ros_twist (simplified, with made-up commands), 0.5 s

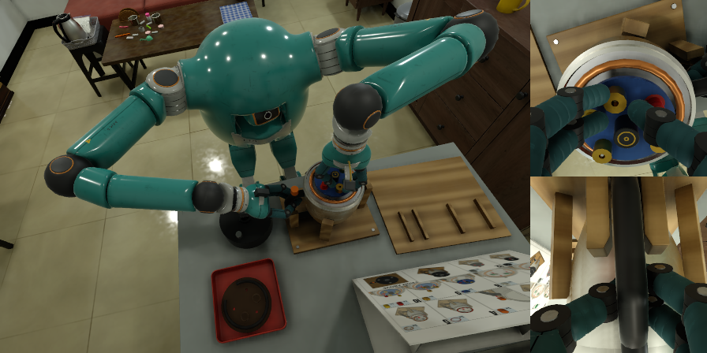R 430 36 131, 1 84 -54, -100 1 0, 0, tips 0 3 143, 12 11 147, -12 5 145. L 454 135 234, -1 1 -100, -33 -95 0, 13, tips 0 16 145, 12 -15 147, -12 -15 147. Base. Camera 745 -34 784, -54 1 -84, 19 97 -11

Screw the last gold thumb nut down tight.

right_twist: {linear: {x: 0.000, y: 0.000, z: 0.000}, angular: {x: 0.00, y: 0.00, z: 0.00}}
right_gripper: {position: 0.000}
right_thumb: {thumb_x: 0.000, thumb_y: 0.000, thumb_z: 0.000}
right_index: {index_x: 0.000, index_y: 0.000, index_z: 0.000}
right_middle: {middle_x: 0.000, middle_y: 0.000, middle_z: 0.000}
left_twist: {linear: {x: 0.000, y: 0.000, z: 0.010}, angular: {x: 0.01, y: -0.01, z: 1.80}}
left_gripper: {position: 0.000}
left_thumb: {thumb_x: 0.000, thumb_y: -0.014, thumb_z: 0.000}
left_index: {index_x: 0.000, index_y: 0.000, index_z: 0.000}
left_middle: {middle_x: 0.000, middle_y: 0.014, middle_z: 0.000}
cmd_vel: {linear: {x: 0.000, y: 0.000}, angular: {z: 0.000}}
